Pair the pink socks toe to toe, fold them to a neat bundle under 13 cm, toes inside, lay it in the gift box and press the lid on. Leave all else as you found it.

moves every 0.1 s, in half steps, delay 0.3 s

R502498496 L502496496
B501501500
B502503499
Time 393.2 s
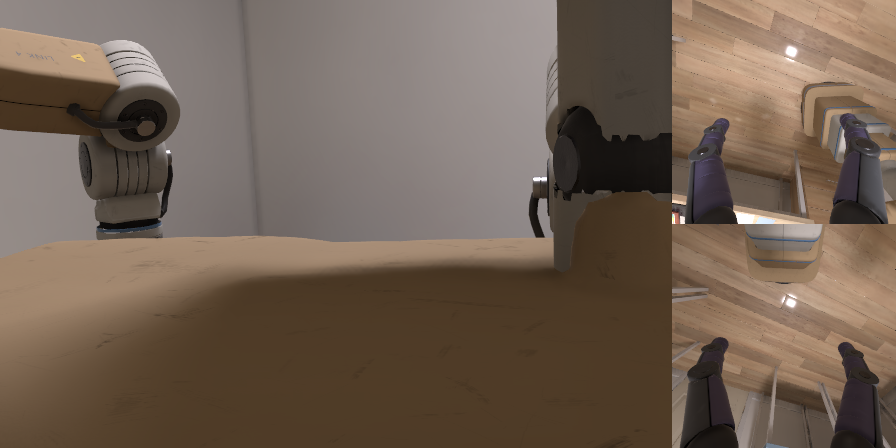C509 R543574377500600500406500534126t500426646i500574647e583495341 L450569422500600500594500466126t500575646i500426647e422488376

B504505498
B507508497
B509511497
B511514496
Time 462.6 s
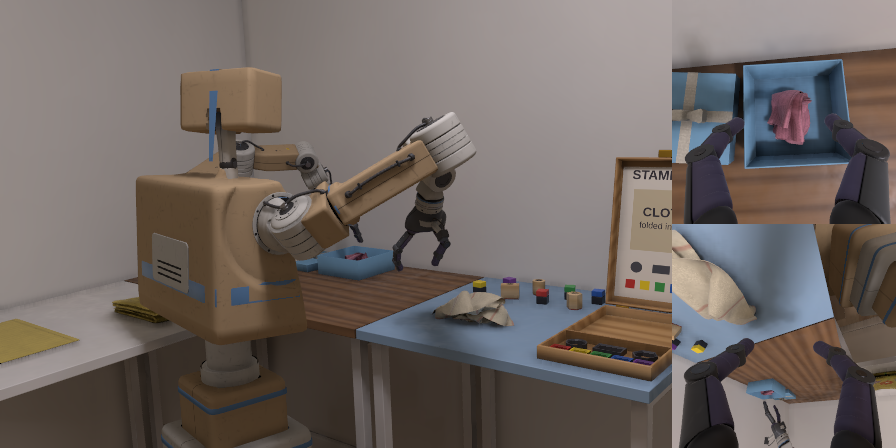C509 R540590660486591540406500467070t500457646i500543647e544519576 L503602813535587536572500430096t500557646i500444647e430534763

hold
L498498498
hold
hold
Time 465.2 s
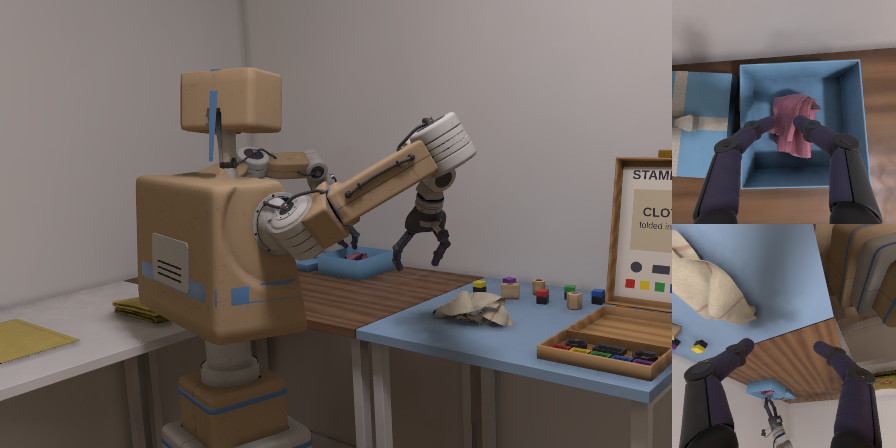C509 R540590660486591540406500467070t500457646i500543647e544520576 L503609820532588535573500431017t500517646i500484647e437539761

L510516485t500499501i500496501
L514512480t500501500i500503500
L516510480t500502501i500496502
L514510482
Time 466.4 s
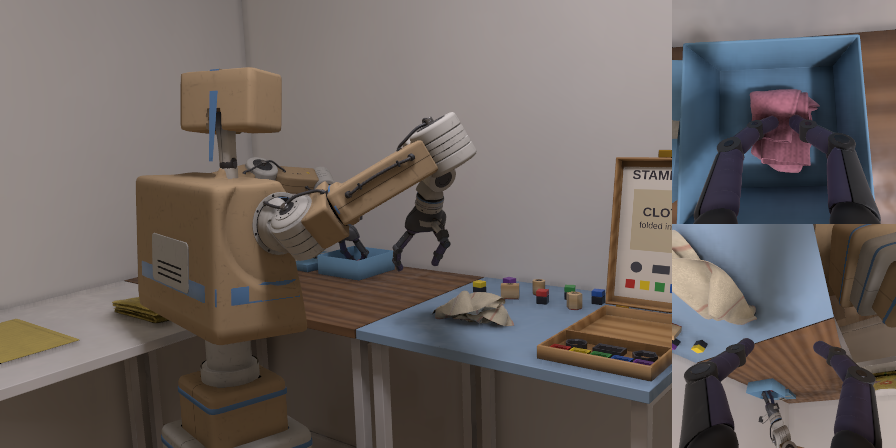C509 R540590660486591540406500467070t500457646i500543647e544520576 L510622814532588535573500431011t500514646i500486647e442547759

L494456483
L485452476
L472446467
L465444460
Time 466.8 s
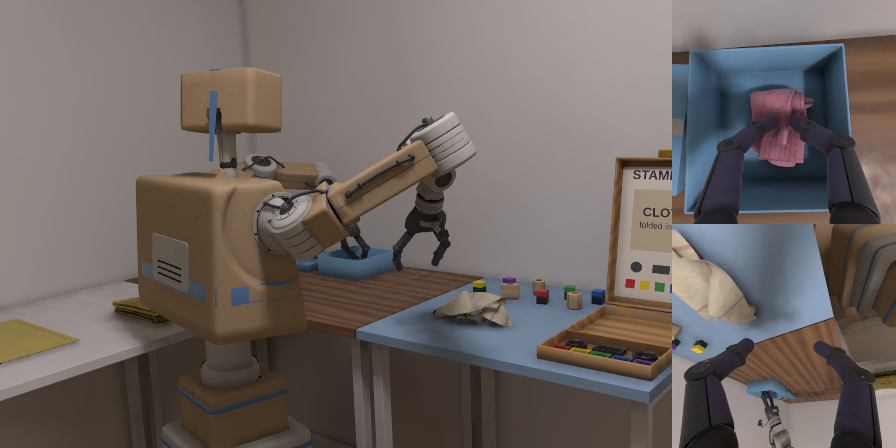C509 R540590660486591540406500467070t500457646i500543647e544520576 L511617812533588535573500431012t500514646i500486647e442544759

L468452465
L477464474
L486480485
hold
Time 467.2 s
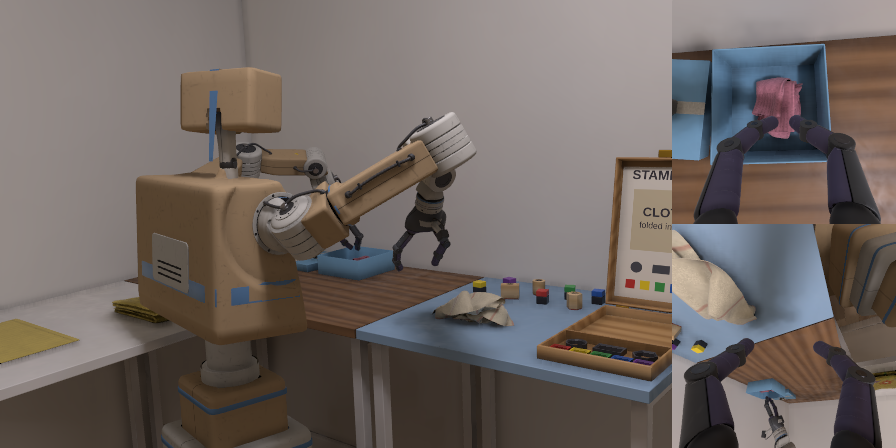C509 R540590660486591540406500467070t500457646i500543647e544520576 L506606805533588535573500431012t500514646i500486647e433535763

hold
hold
L502500504t500512500i500489500
L507502511t500524500i500477500
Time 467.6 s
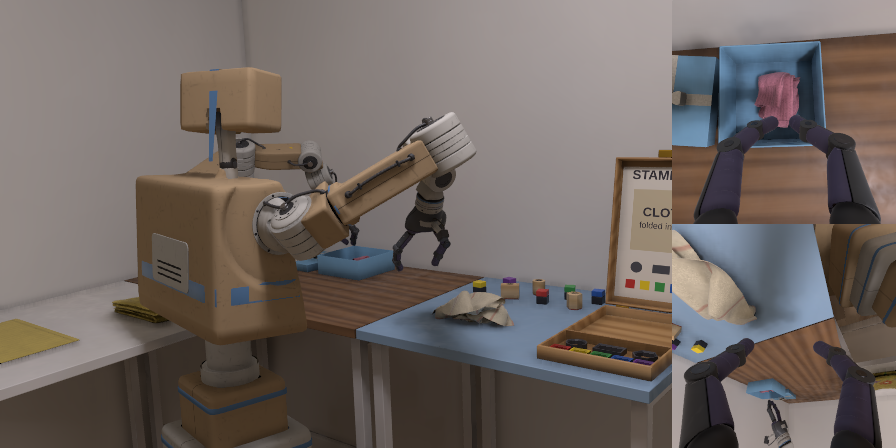C509 R540590660486591540406500467070t500457646i500543647e544520576 L503602803533588535573500431012t500514646i500486647e429532764

L508504515t500532500i500467500
L508504515t500530500i500468500
L506502515
L508502513i500489499
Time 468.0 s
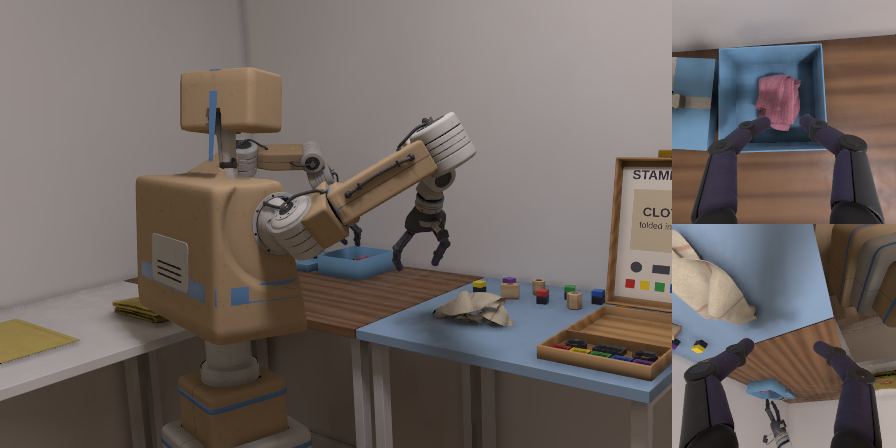C509 R540590660486591540406500467070t500457646i500543647e544520576 L505603805532588535573500431044t500532647i500471647e430533763

L508502513
L508502515
L508504515
L508504515
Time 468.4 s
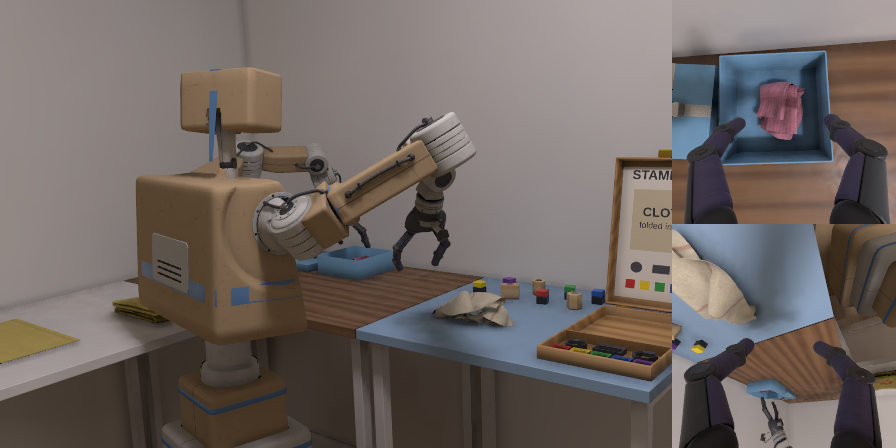C509 R540590660486591540406500467070t500457646i500543647e544520576 L507605808532588534573500431094t500556647i500445647e434535762

L508504513
L506504513
L506504513
L508504513
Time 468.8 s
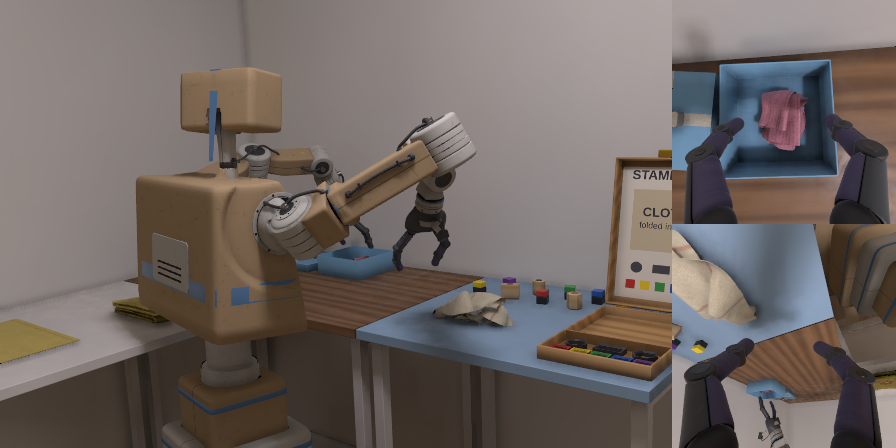C509 R540590660486591540406500467070t500457646i500543647e544520576 L509606812532588534573500431095t500556647i500444647e439537760

L506512513500500500500
L505518511
L505524507
L502528504
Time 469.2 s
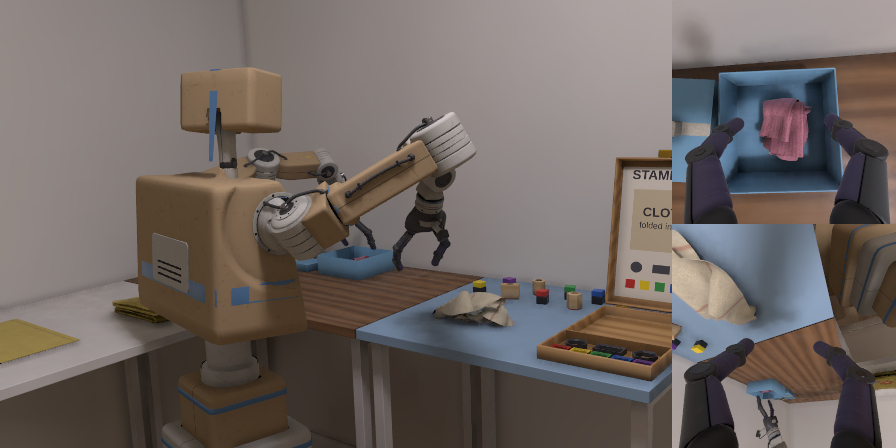C509 R540590660486591540406500467070t500457646i500543647e544519576 L511608816532588534573500431095t500556646i500444647e444540757

L500528500
L498526498
L496524496
L496524496
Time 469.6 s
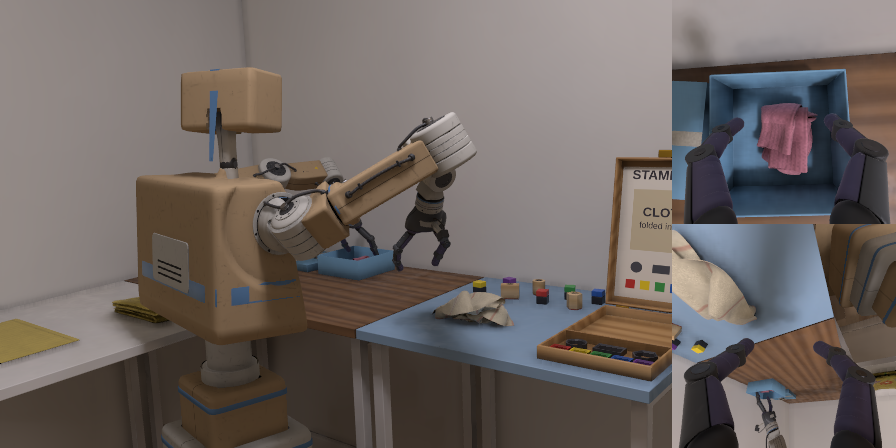C509 R540590660486591540406500467070t500457646i500543647e544519576 L513614818532588534572500431095t500556646i500444647e451548752

L496522496
L495518494
L493510495
hold
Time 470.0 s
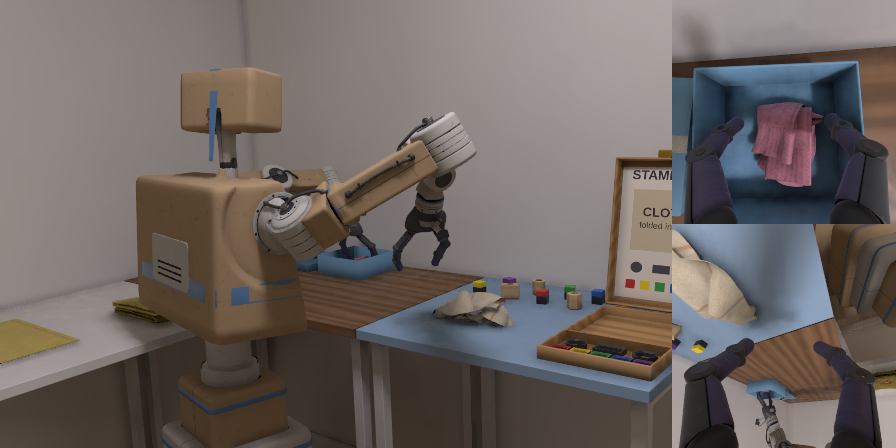C509 R540590660486591540406500467070t500457646i500543647e544519576 L513619818532588534573500431095t500556646i500444647e452552752

L493498495
hold
hold
hold
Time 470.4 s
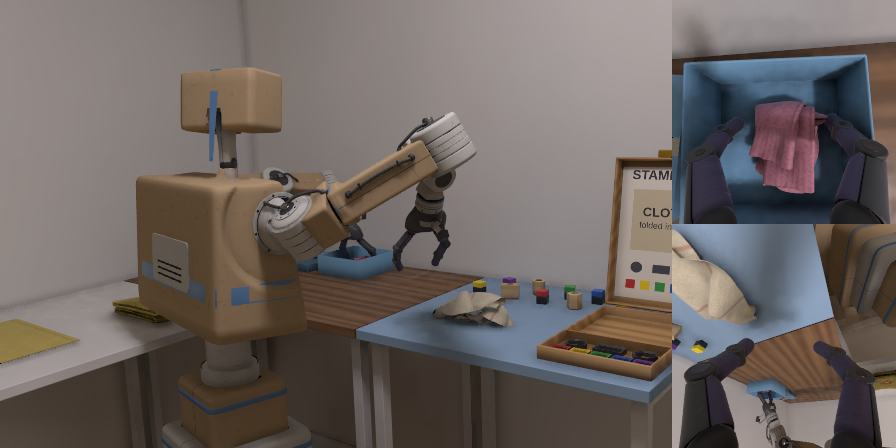C509 R540590660486591540406500467070t500457646i500543647e544520576 L513622818532588534573500431095t500556646i500444647e452554752

hold
L494496497t500488500i500512500
L492494497
L492494497t500490499i500512500
L492494499i500512500
L492496499t500497500i500505500
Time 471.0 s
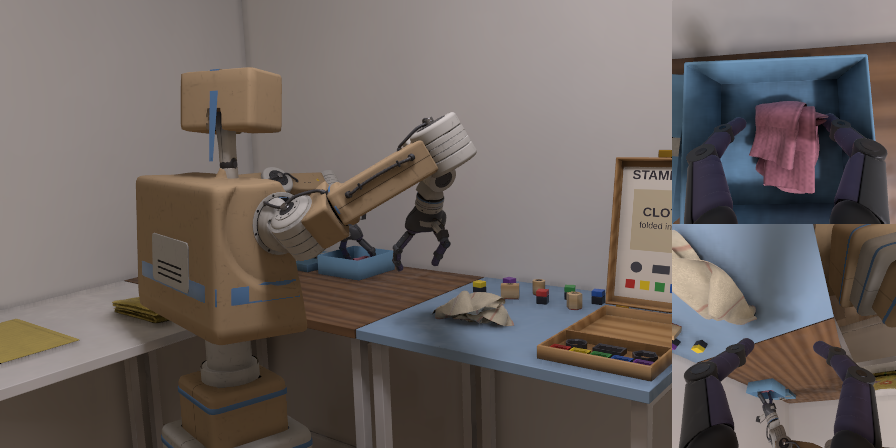C509 R540590660486591540406500467070t500457646i500543647e544520576 L513622818532588534573500431083t500550647i500450647e452554752

L490496497t500496500i500505500
Li500504500
Lt500495500
Lt500495500
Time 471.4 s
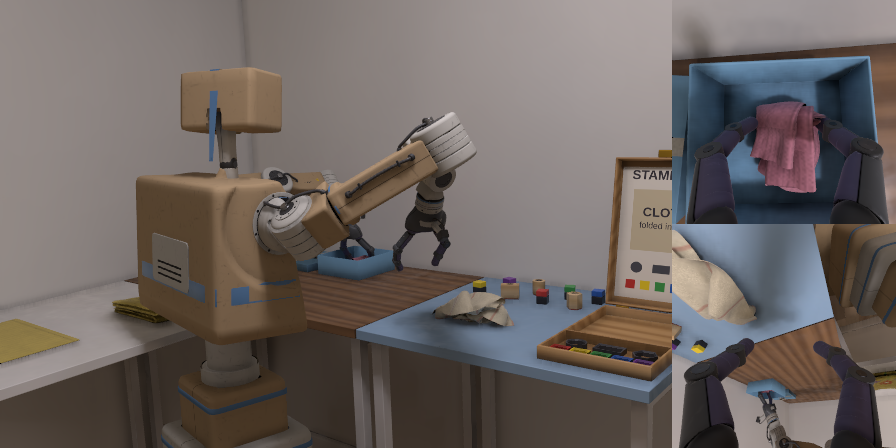C509 R540590660486591540406500467070t500457646i500543647e544520576 L512621819532588534573500431065t500543646i500461647e452554752

Li500507499
Lt500492499i500514498
Lt500490498i500516497
Lt500492499i500510498
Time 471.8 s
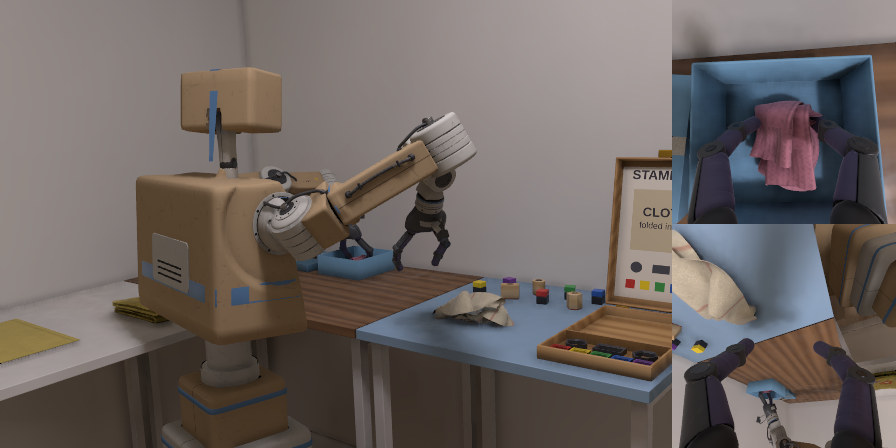C509 R540590660486591540406500467070t500457646i500543647e544520576 L512621819532588534573500431055t500537646i500465647e451553753

Lt500495500i500504500
hold
Li500500501
Li500500501
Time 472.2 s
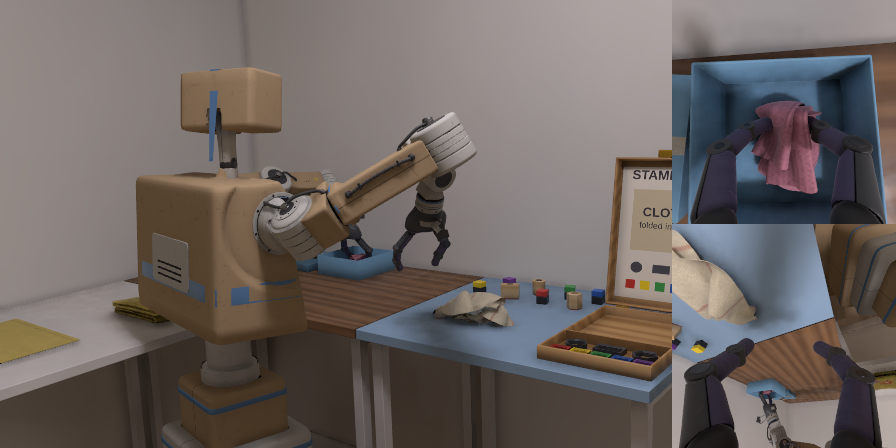C509 R540590660486591540406500467070t500457646i500543647e544520576 L512621819532588534573500431031t500527645i500479644e451553753

Li500499501
Lt500500501
hold
Lt500502501i500498501
Lt500511501i500488502
L495496494t500524501i500473501
Lt500527500i500469500
Lt500519499
hold
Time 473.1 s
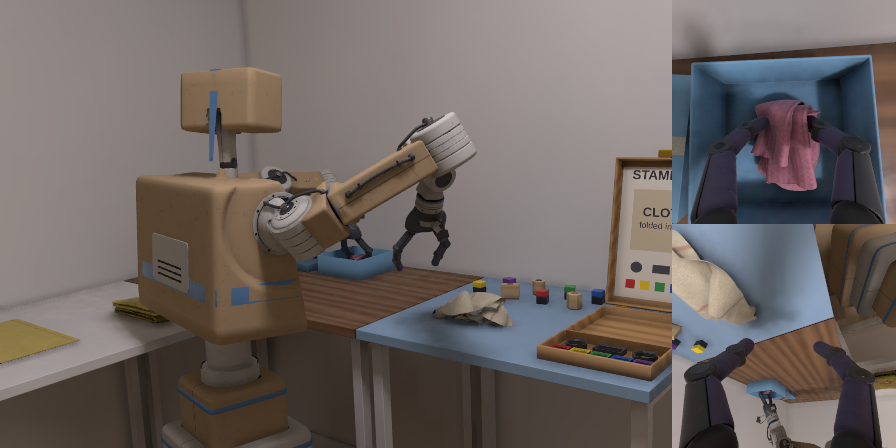C509 R540590660486591540406500467070t500457646i500543647e544520576 L512621819532588534573500431045t500533647i500471648e451553753

Li500496499
hold
hold
hold
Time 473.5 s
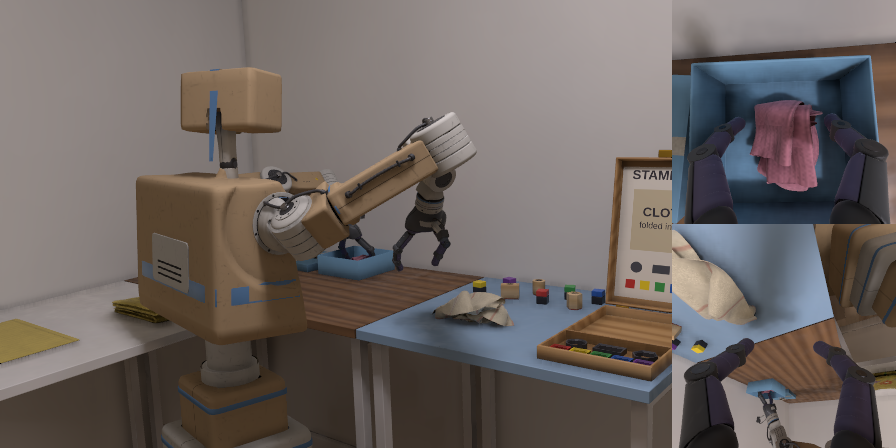C509 R540590660486591540406500467070t500457646i500543647e544520576 L512621819532588534573500431095t500556646i500445647e451553753

hold
L495498494
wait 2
L495496494
L495496493
hold
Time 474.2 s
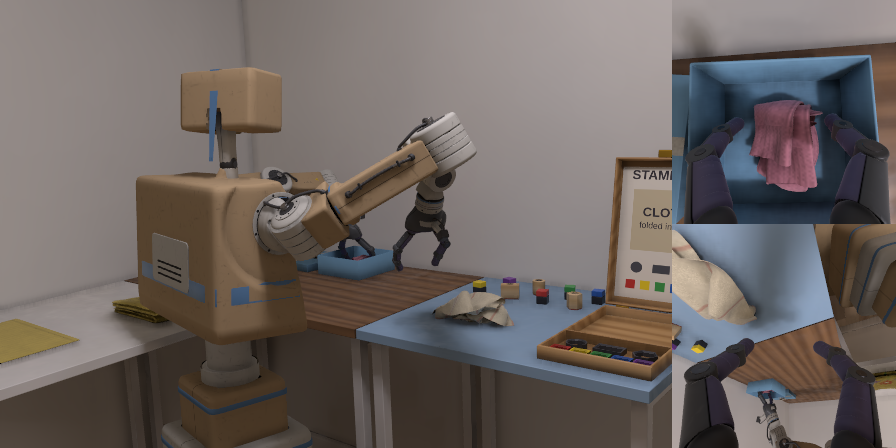C509 R540590660486591540406500467070t500457646i500543647e544520576 L512621819532588534573500431095t500556646i500444647e451554753

L495496494
hold
hold
hold
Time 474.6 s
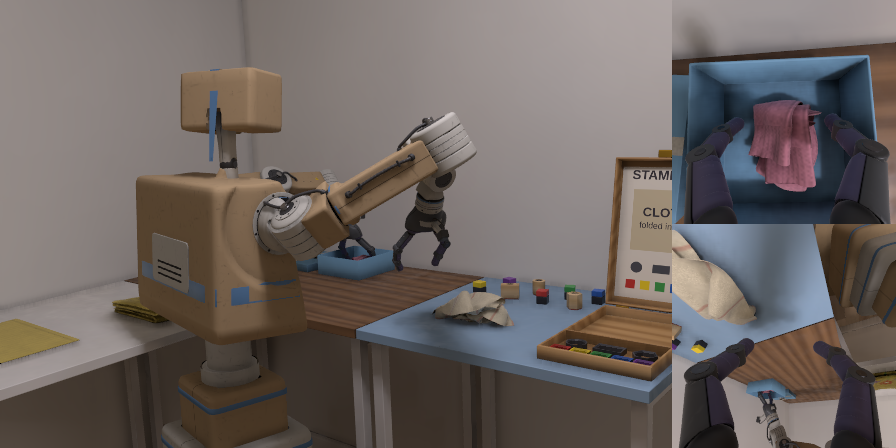C509 R540590660486591540406500467070t500457646i500543647e544520576 L512621819532588534573500431095t500556646i500444647e451553753

hold
L491480493
L487460489
L483444488
L476438487
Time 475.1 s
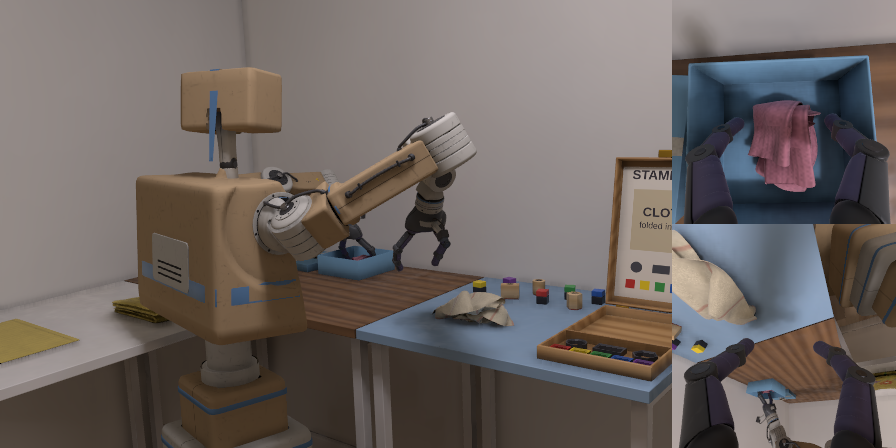C509 R540590660486591540406500467070t500457646i500543647e544520576 L512621819532588534573500431095t500556646i500444647e451554752

L460436486504500498500
L444436488507500493500
L430440504509502491500
L418450521507502491500
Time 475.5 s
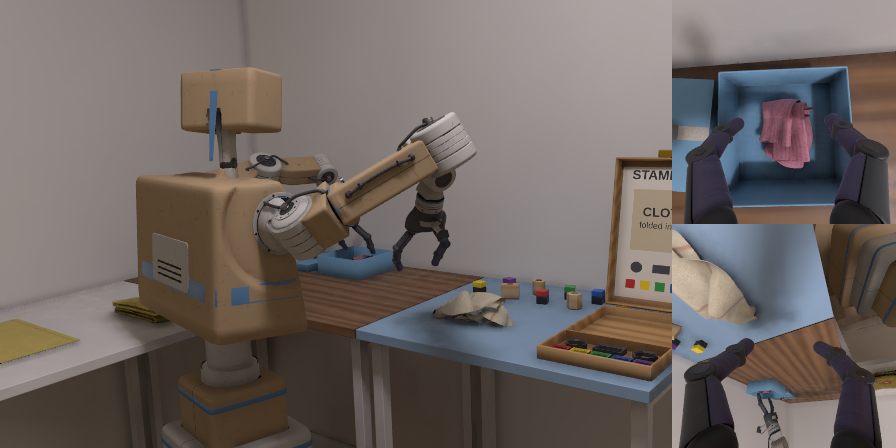C509 R540590660486591540406500467070t500457646i500543647e544520576 L509610817533588535573500431096t500556646i500444647e445544757

L410470544505504493500
L413488562504506496500
L414496572504506496500
L414496574504506496500
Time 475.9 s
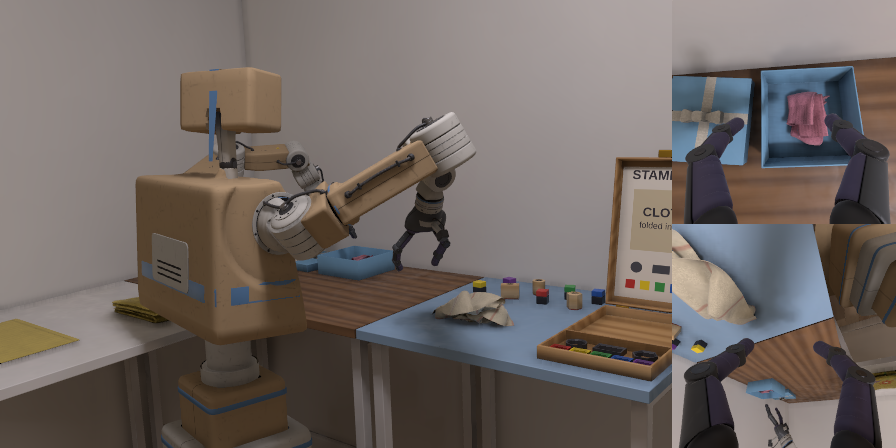C509 R540590660486591540406500467070t500457646i500543647e544520576 L494598821539583540572500430096t500557646i500444647e421535767

L416496572504506496500
L423496565506506495500
L439498549
L459496531504502498500
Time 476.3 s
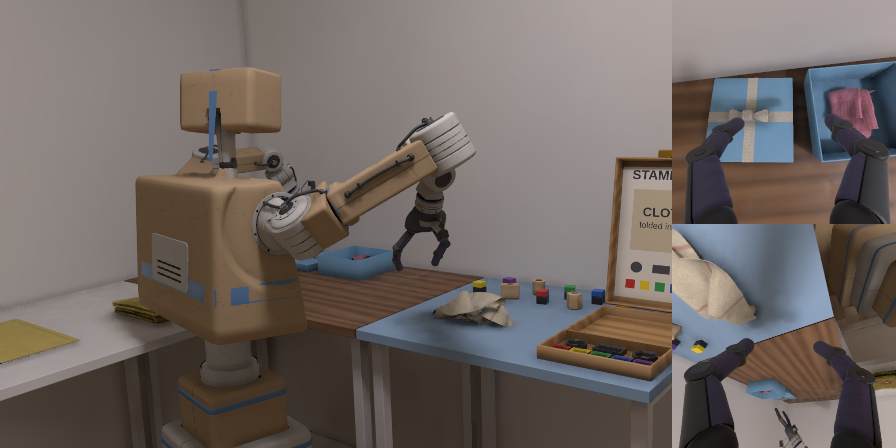C509 R540590660486591540406500467070t500457646i500543647e544520576 L476598837543581540569500427096t500557646i500444647e406537771

L481496512
hold
hold
hold
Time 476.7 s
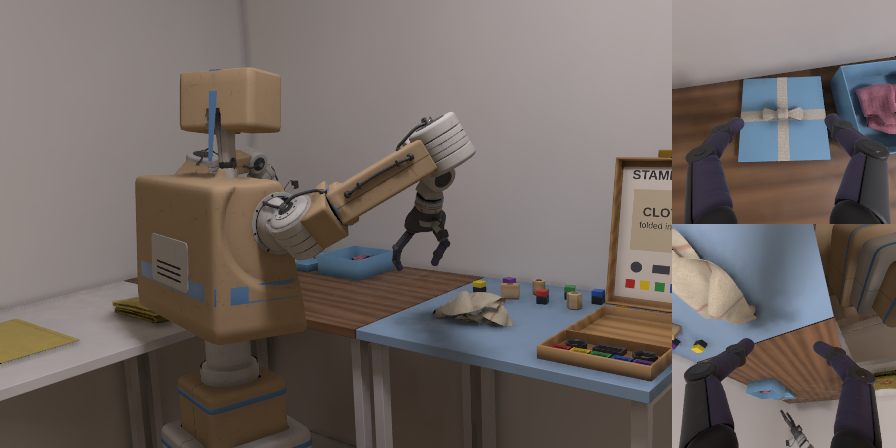C509 R540590660486591540406500467070t500457646i500543647e544520576 L465598847546578541566500425096t500557646i500444647e402539771

hold
hold
L502494496
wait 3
L504510500
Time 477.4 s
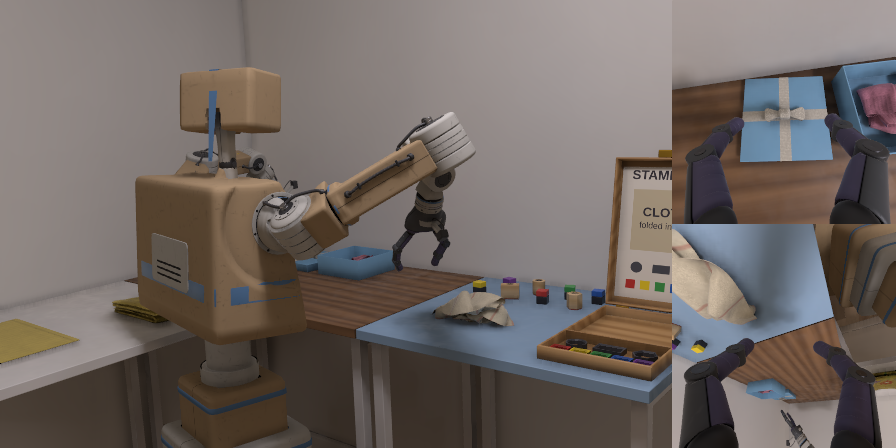C509 R540590660486591540406500467070t500457646i500543647e544520576 L465598847546578541567500425096t500557646i500444647e401539771

L511524505
L517542512
L522552516
L519550512
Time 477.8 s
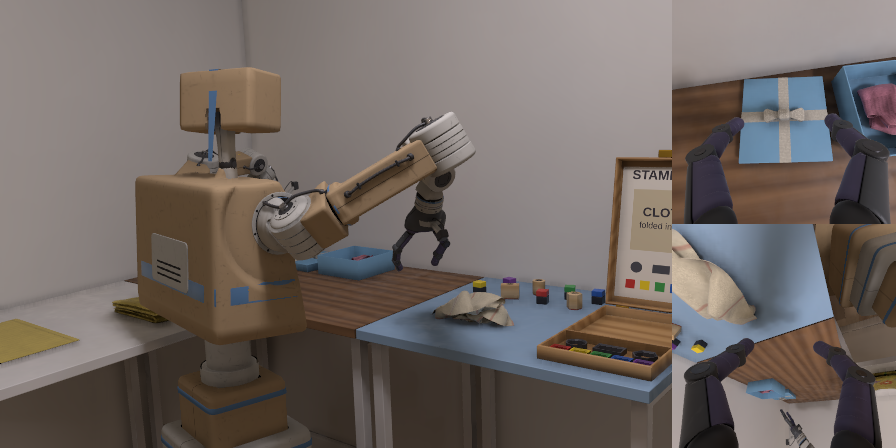C509 R540590660486591540406500467070t500457646i500543647e544520576 L466599847546579541567500425096t500557646i500444647e402540771

L515544508
L509534505
L504528500
L500524498
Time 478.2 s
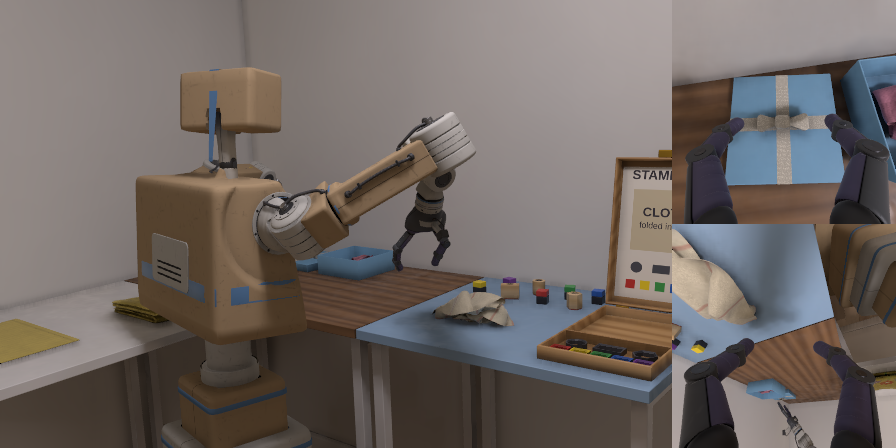C509 R540590660486591540406500467070t500457646i500543647e544520576 L470610851546579541566500425096t500557646i500444647e411546772

L498520496
L498510496
hold
hold
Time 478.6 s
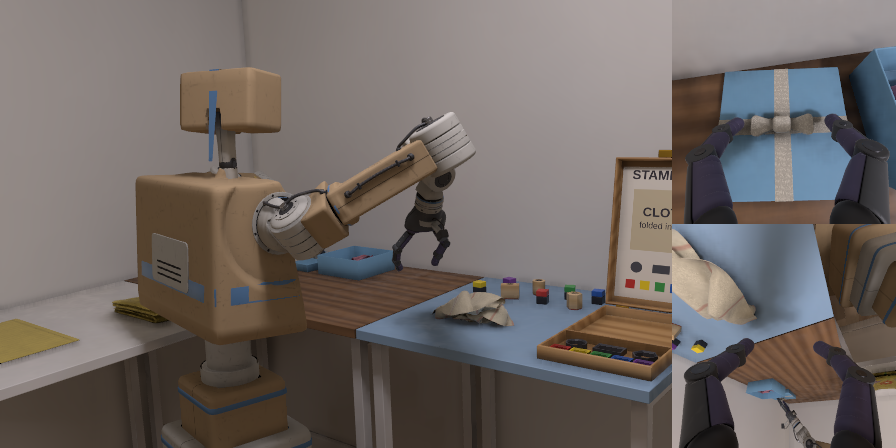C509 R540590660486591540406500467070t500457646i500543647e544520576 L471617852546579541567500425096t500557646i500444647e415551771

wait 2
L499496494t500492500i500505500
hold
Lt500495500i500505500
Li500505500
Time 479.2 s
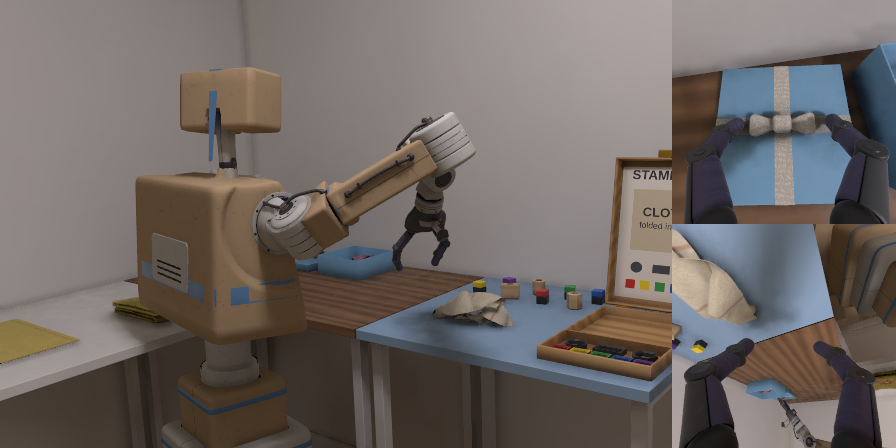C509 R540590660486591540406500467070t500457646i500543647e544520576 L471619852546578541567500425095t500556646i500444647e415552772

Li500505500
Lt500499500i500505500
Lt500497500i500505500
Lt500496500i500505500
Li500501500
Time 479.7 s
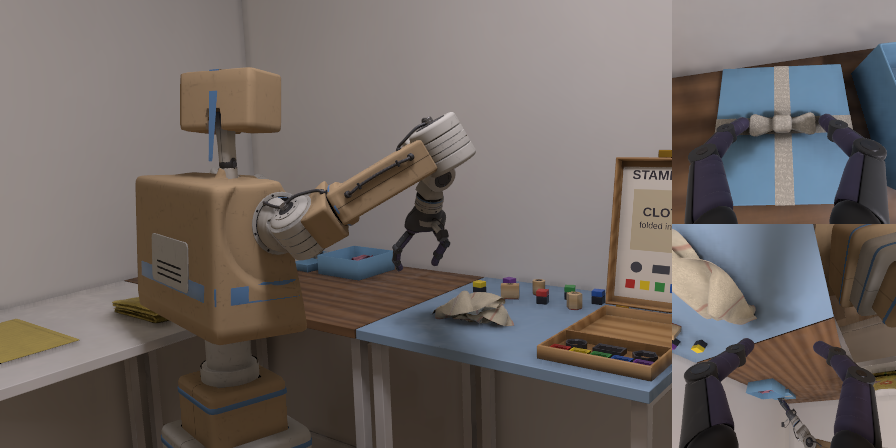C509 R540590660486591540406500467070t500457646i500543647e544520576 L471619852546578541567500425082t500550646i500451647e414552772

Lt500492500i500514499
Lt500482498i500529495
Lt500474496i500541490
Lt500474496i500539491
Lt500471495i500541490
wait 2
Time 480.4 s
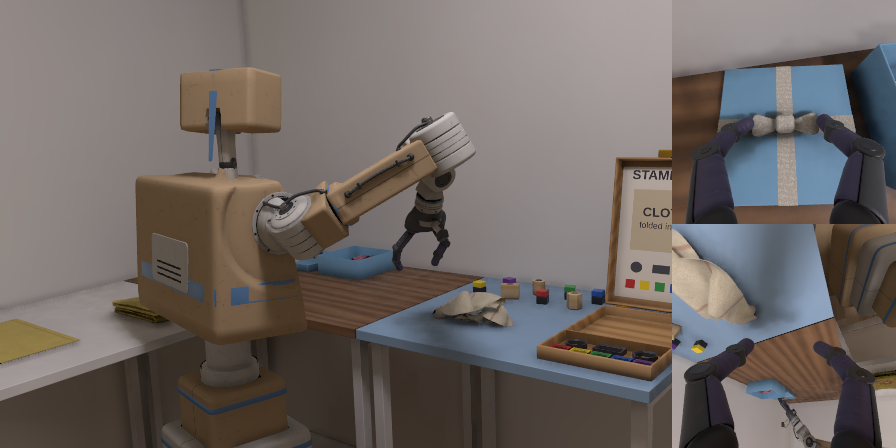C509 R540590660486591540406500467070t500457646i500543647e544520576 L471618852546578542567500425073t500546646i500457646e414552772

L498478496
L500458496
L500436496
L501424492
L507422487
L516430480
